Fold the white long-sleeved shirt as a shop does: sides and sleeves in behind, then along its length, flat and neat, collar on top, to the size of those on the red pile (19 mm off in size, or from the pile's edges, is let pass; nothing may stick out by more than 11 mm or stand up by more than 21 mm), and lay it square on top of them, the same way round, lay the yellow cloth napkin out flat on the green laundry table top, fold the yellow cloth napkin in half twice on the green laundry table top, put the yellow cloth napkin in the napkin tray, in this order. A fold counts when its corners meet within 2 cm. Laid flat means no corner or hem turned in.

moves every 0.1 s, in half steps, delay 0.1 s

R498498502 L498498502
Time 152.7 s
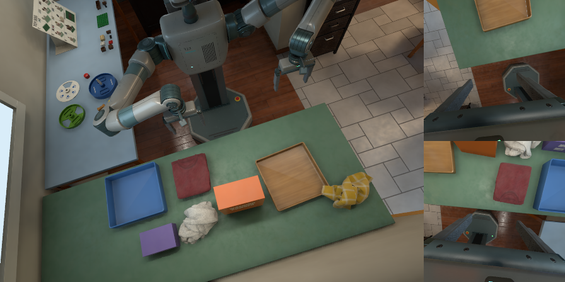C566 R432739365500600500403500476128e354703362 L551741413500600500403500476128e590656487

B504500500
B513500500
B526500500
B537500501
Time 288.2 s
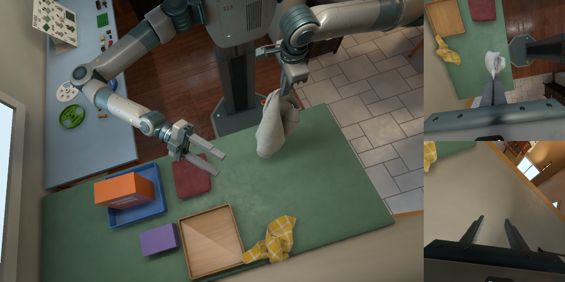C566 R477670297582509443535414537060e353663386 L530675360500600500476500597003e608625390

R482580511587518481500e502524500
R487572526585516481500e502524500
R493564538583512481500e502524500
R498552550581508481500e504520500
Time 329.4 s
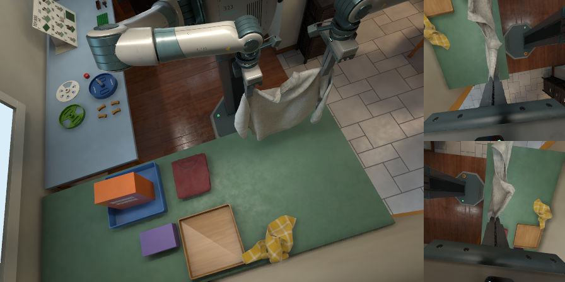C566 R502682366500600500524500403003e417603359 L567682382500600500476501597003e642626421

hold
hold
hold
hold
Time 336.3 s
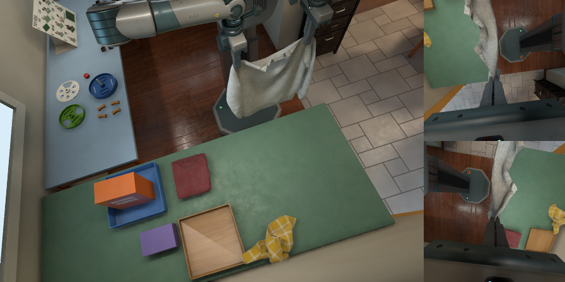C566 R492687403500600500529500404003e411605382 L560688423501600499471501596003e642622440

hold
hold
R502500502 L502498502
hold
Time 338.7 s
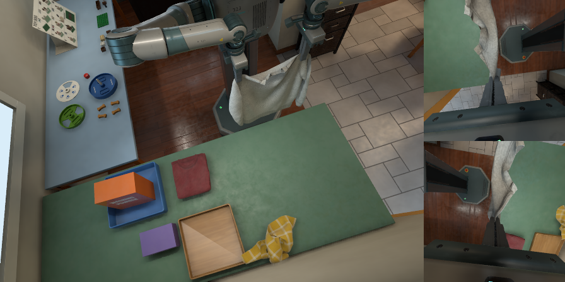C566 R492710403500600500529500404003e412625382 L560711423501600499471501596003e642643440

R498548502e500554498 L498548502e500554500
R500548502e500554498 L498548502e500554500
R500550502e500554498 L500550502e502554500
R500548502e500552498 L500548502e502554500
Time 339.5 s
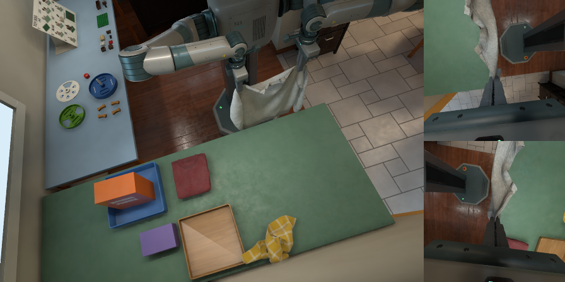C566 R492728403500600500529500404003e412643382 L560728423501600499471501596003e642661440

R498544502e500550500 L498544504e500550502
R500538502e500548502 L500538504e500548504
R500528504e500538502 L500528502e502538504
R500516504
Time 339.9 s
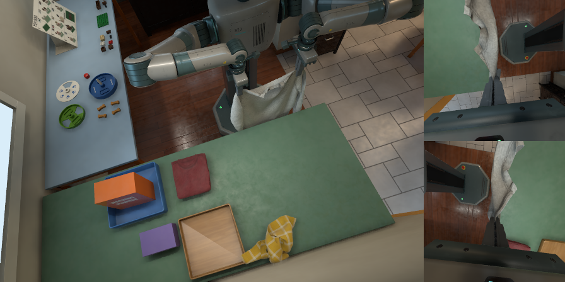C566 R492736403500600500528500404003e411652382 L560736423501600499471501596003e642669440

hold
hold
hold
hold
hold
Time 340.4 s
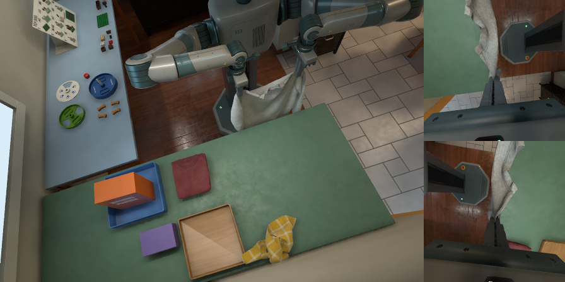C566 R492737403500600500529500404003e411654382 L560737423501600499471501596003e642671441

hold
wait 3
R500508502 L500508502
R500518502 L500520502
R500540502 L498542502
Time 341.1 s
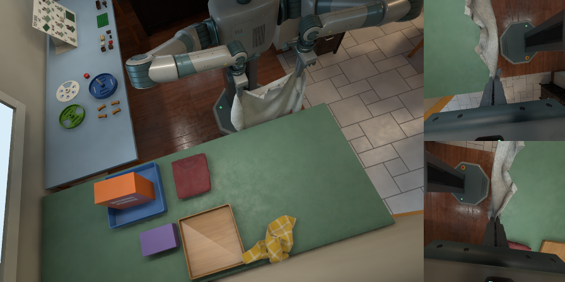C566 R492738403500600500529500404003e411654382 L560738423501600499471501596003e642671441

R498558500 L498558500
R498570498 L498570498500502502500
R498572496 L498572496
R498568494e513542476 L498568496
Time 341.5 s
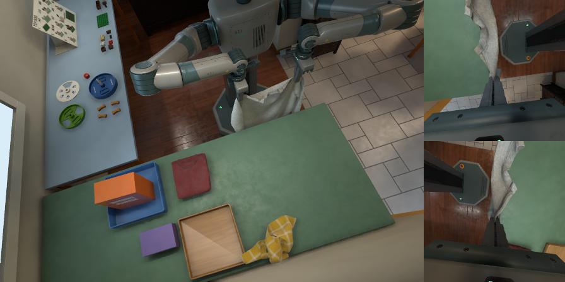C566 R492748403500600500529500404003e413659379 L560749423500600500472500596003e643677438

R498566494 L496564496
R498564492498502500500 L496562496
R500562492 L498560494
R503558486 L505560486
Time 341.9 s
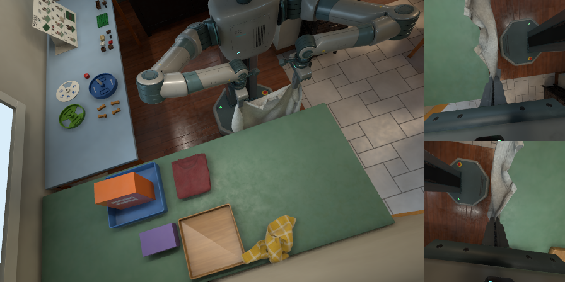C566 R492760401500600500528500404003e415667375 L559760422500600500472500596003e643686435

R505556478 L507558476500500500500e502540494
R507554466 L509554464
R510550456 L512550452
R514546446e504534488 L516546443
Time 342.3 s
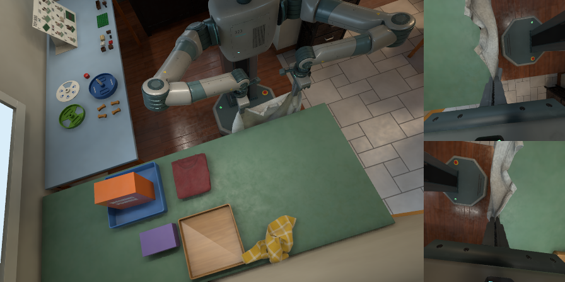C566 R493770397500600500528500404003e417674371 L561771417500600500472500596003e643694434

R516542441 L520544437
R518540439 L520538437
R516536439 L520534439
R516530439 L518528439
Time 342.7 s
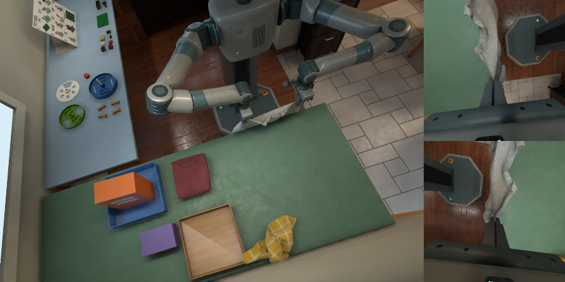C566 R496778386500600500528500404003e418680369 L564778406500600501472499596003e643700433

R516524439 L518526441
R518522439 L518522439
R518522437e516518493 L518520439
R520520437 L518520437e487510485
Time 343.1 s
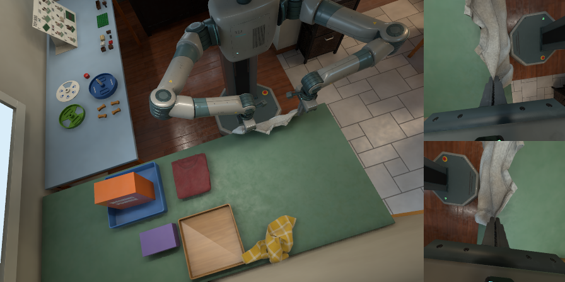C566 R499783375500600500528500404003e420685368 L567783395500600500472500596003e643703432

R520520435 L516522437
R521518433 L514520435
R519518431 L515516433
R519516431 L517512431
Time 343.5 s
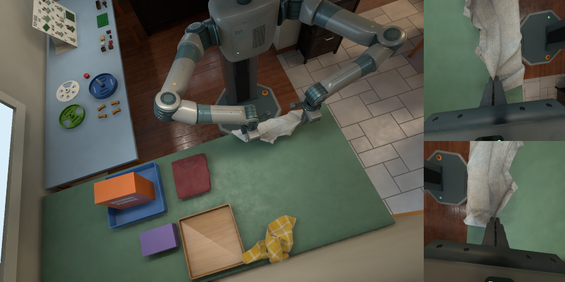C566 R503787363500600500528501404003e423688366 L570787383500600501472499596003e641705430

R519514433e528518491 L519510429
R518514435 L517512431
R520514435 L517514433
R520516437 L516516437
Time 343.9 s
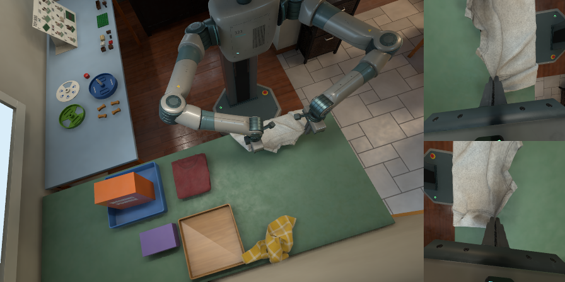C566 R506789351500600500528500404003e427691365 L573790371500600500472499596003e637707426

R520518437 L518516439
R518518437e538524491 L520514439e473510477
R518520435 L518516437
R517516431 L520518435
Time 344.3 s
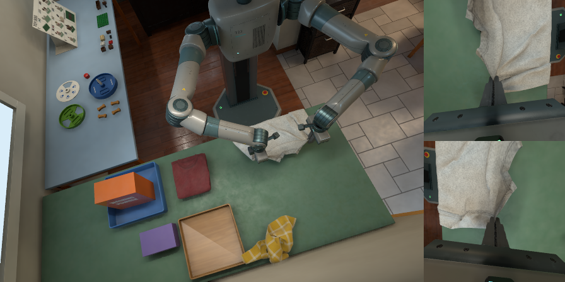C566 R510793340500600501528501404003e433695364 L577793359500600500472499596003e633709422

R517516431 L519520433
R517514433 L521518431
R518514435 L521516431
R516516439e552528496 L522516437
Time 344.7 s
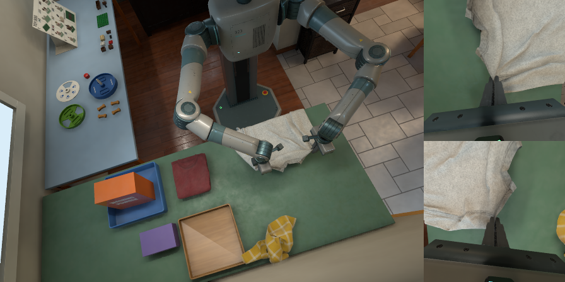C566 R513796328500600501528501404003e439699362 L580796347499600501472499596003e627712418

R516514443 L520514443
R512512454 L514510454
R509506466 L509504468e469504479
L503500484
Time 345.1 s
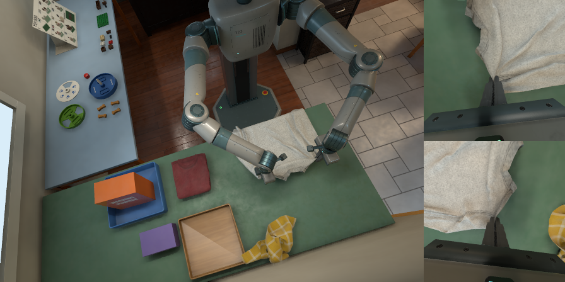C566 R516799318500600500528500404003e447704362 L583799337499600500472499596003e621715413

R502498494
R500498500
hold
hold
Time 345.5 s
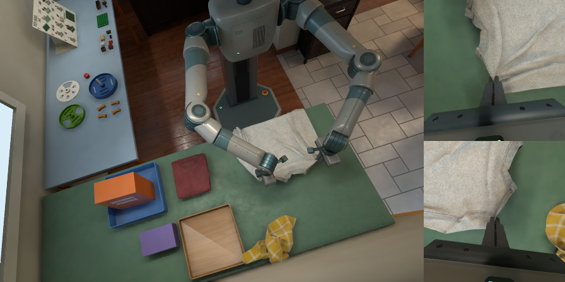C566 R516799316500600500528500404003e448705362 L584799336500600500472500596003e619714412

hold
hold
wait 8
B505500500
B515500500
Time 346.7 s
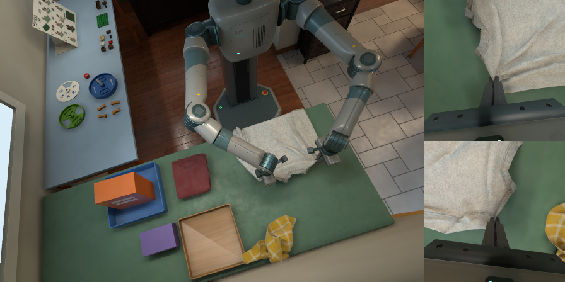C566 R516799316500600500528500404003e448705362 L584799336500600500472500596003e619714412

B526500500
B533500500
B535500500
B530500500
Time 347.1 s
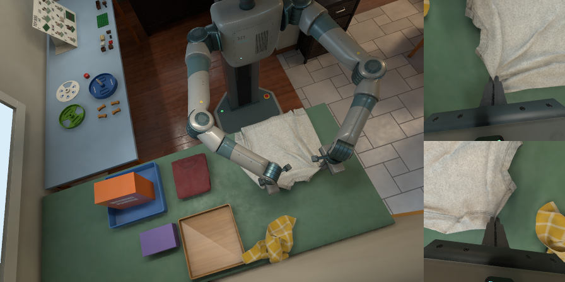C566 R519800304500600500528500404003e452705353 L587800324500600500472500596003e621715403

B520500500
B508500500
hold
hold
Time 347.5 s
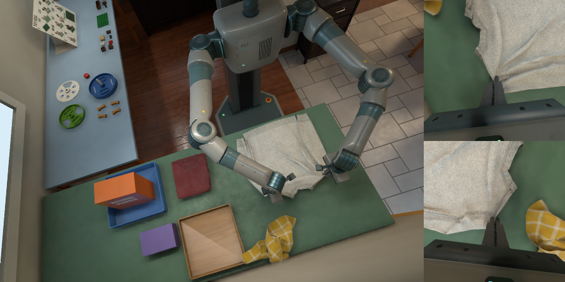C566 R521800297500600500528500404003e453704344 L589799317500600500472500596003e625714394

hold
hold
hold
hold
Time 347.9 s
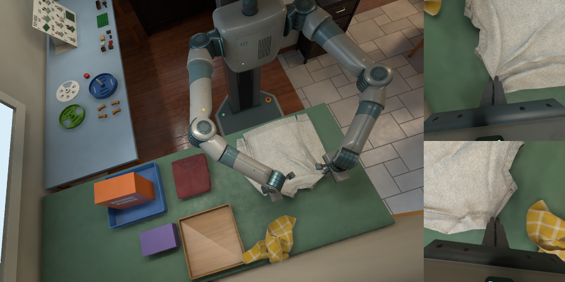C566 R521800298500600500528500404003e454705344 L589799318500600500472500596003e624714394

hold
hold
hold
hold
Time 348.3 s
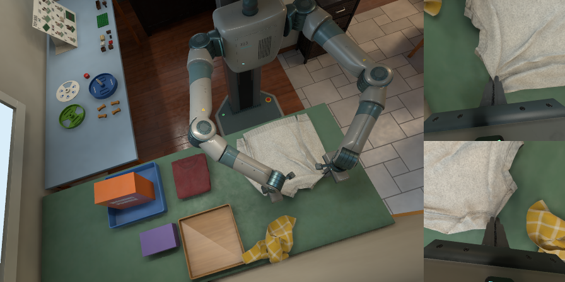C566 R521799298500600500528500404003e454705344 L589799318500600500472500596003e624714394

hold
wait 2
R500500500 L500500500
R500504498 L502506496
R500514494 L506516490
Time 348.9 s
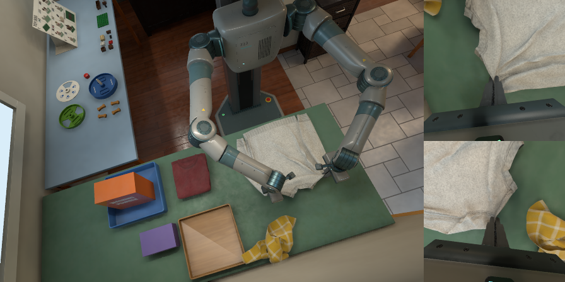C566 R521799298500600500528500404003e454705344 L589799318500600500472500596003e624714394

R502522492 L509524486
R500528494 L506528490
R500528496500500500500 L502532496
R498530500 L502532500498500498500
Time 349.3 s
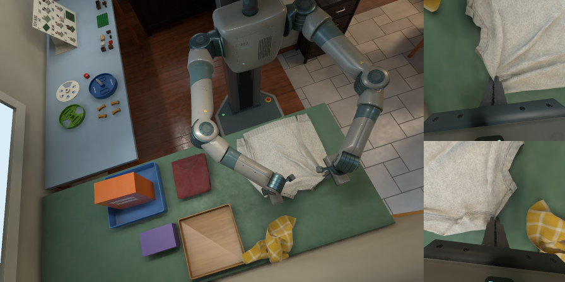C566 R522803296500600500528500404003e455708344 L590803315500600500472500596003e622717393

R500530502 L502532502
R500526504 L500526502
R500518504 L498518504
R500510504 L498508504
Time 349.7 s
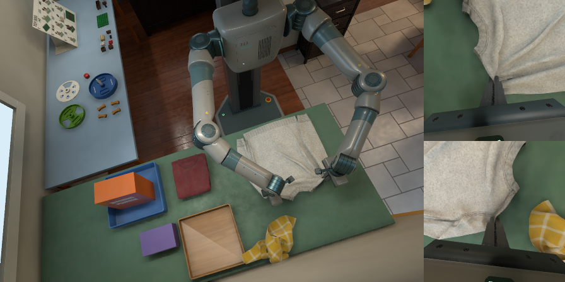C566 R522808296500600500528500404003e457712344 L591809315500600500472501596003e621721393

hold
hold
hold
R498500502500500500514
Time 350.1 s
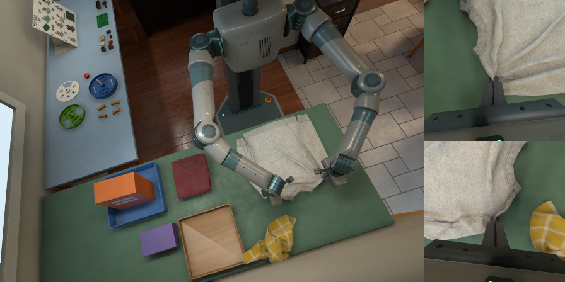C566 R522810296500600500528500404003e457713344 L590810315501600499472501596003e621721393

R498500502500500500512
hold
R500496502
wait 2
R500498502500500500515
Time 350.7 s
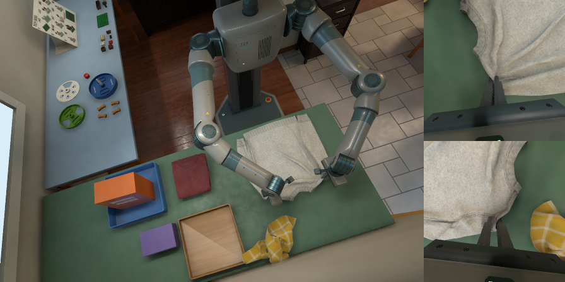C566 R522810296500600500528500404015e457713344 L590810315501600499472501596003e621721393

hold
hold
hold
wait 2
R498486502500500500505
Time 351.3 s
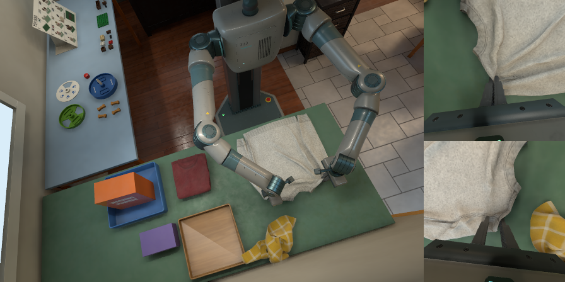C566 R522810296500600500528500404030e457713344 L590810315501600499472501596003e621721393

R500470502500500500507
R500444500e500468500
R502424502500500500508
R504408500 L500498502
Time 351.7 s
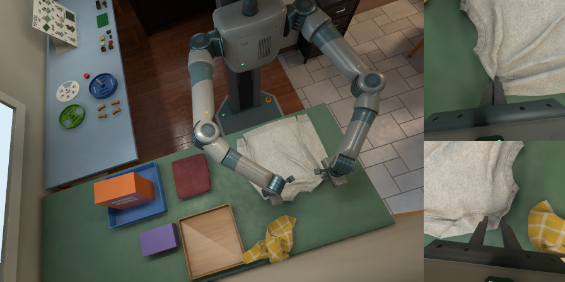C566 R522804296500600500528500404045e456710344 L590810315501600499472501596003e621721393

R504404504500500500512
R505402514e494446504
R507400524500500500513
R511400538
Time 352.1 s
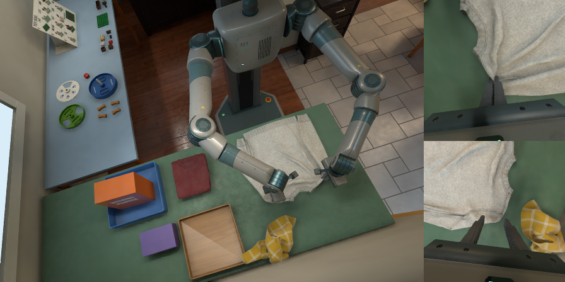C566 R523788297500600500528500404069e454701344 L590810315500600499472501596003e621722393

R512402548500500500512
R512404554e490440508
R512406556500500500512
R514410559
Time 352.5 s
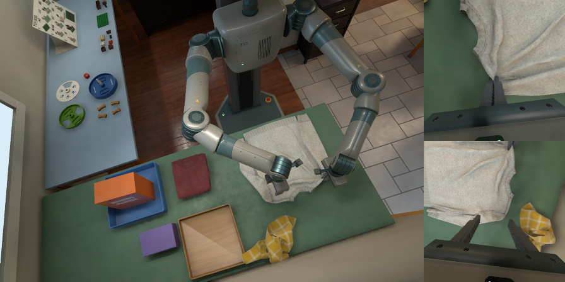C566 R525771305500600499528499404093e451689345 L590810315500600499472501596003e621722393

R514416563502500500509
R516422563e504452512
R520430563502500500506
R527436567
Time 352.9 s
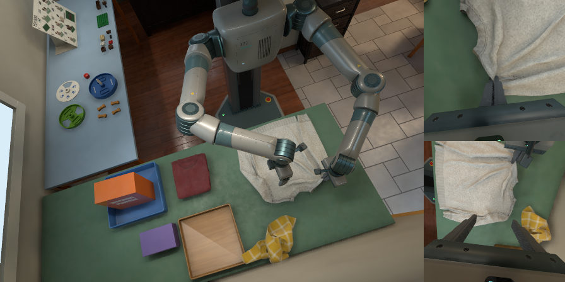C566 R528757315500600499528499404109e448679347 L590810315501600499472501596003e621721393

R535440571500500500506
R541444574
R541448576502500500506
R541452578e536464513
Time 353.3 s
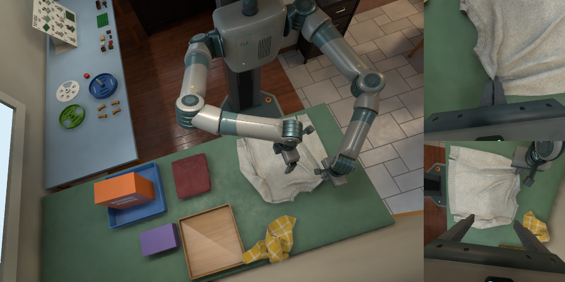C566 R534747327500600499528499404121e451672350 L590810315501600499472501596003e621721393

R543454580502500500505
R547458582
R547462582
R539470570
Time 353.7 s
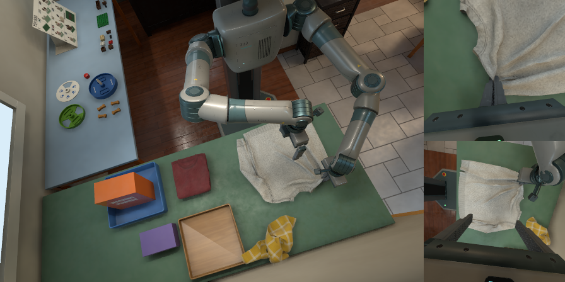C566 R542739341500600500528500404126e456665352 L590810315501600499472501596003e621721393

R526478551
R513488531
hold
hold
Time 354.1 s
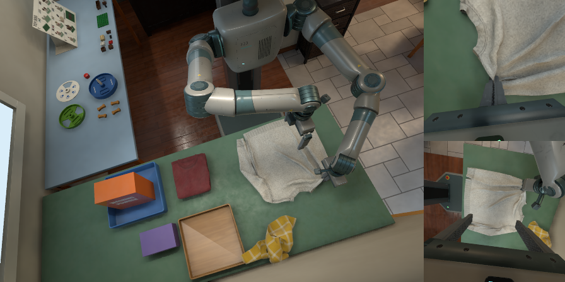C566 R546736349500600500528500404126e461661354 L591810315500600499472501596003e621722393

hold
L498498502500500500514
L498498502500500500512
hold
hold
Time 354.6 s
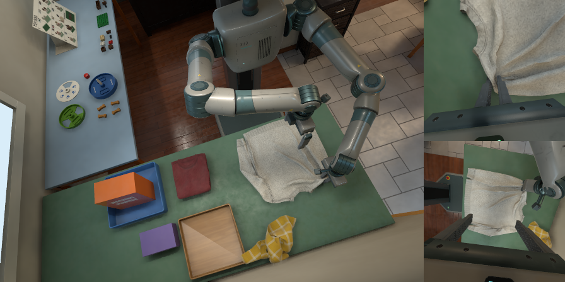C566 R546736349500600500528500404126e461661354 L590810315500600499472501596015e621722393

L500498502500500500515
hold
hold
hold
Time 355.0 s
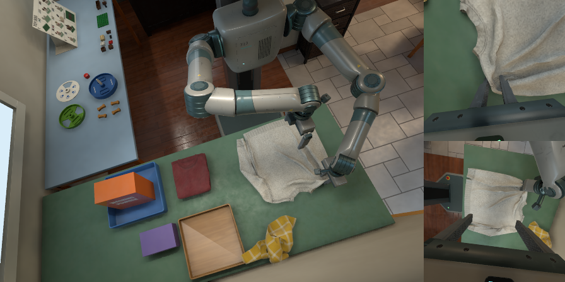C566 R546736349500600500528500404126e461661354 L591810315500600500472500596030e621722393

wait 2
R500502508 L498486502500500500504
R501506514500500500491 L500470502
R505514526500502500500 L498444502
R509520538498504500491e516500501 L498424502500498500504e504458496
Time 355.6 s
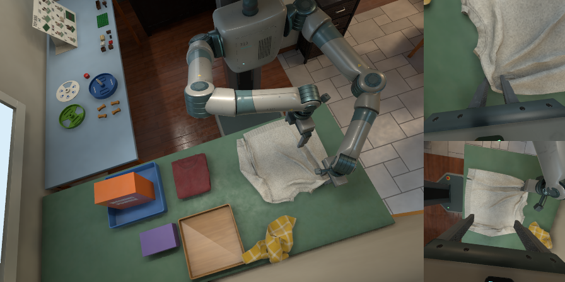C566 R547737350500600500527500404117e461661354 L590808315500600500472500596034e621721393

R512528548498506502500 L500414502
R518534553500506502492 L502408504500498500504
R522540557 L509410514
R524546561500502500492 L519410523500500500505
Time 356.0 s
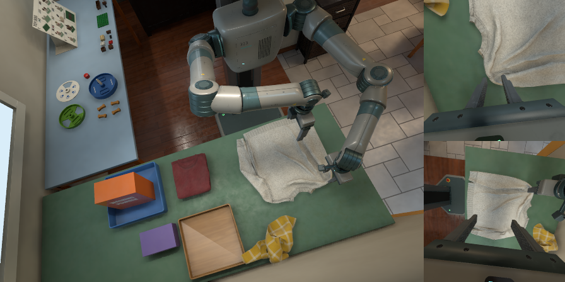C566 R549742358499600499524500403100e465661355 L591793315500600499471501596042e623713393

R523550567e540514502 L531410537e541448526
R523552573500500498492 L538408551502500500505
R525554575 L546412562
R529554577502500500493 L549420570502500500505
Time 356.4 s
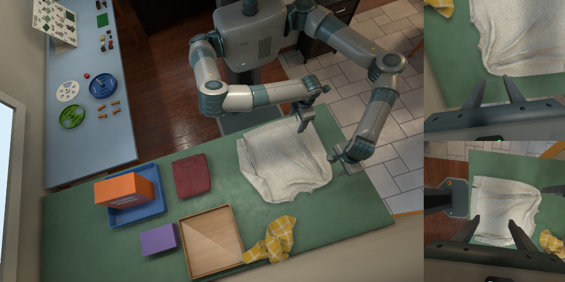C566 R554751369500600499524499403084e472663355 L596778322500600499471501596052e631703398

R531558571e562522506 L551430574
R533560567500500500492 L551440578502500500505
R532558561 L549456576
R532554557500500498495 L543474576502500500506
